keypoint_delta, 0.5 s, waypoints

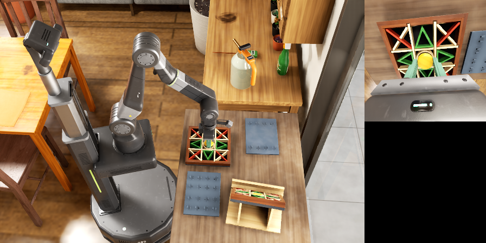R 38 1463 997, -1 100 0, -8 0 -100, 40. Base. Camera 2343, -5 79 61, 100 6 0

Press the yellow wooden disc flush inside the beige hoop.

R499505500497500460503501539 B500500500
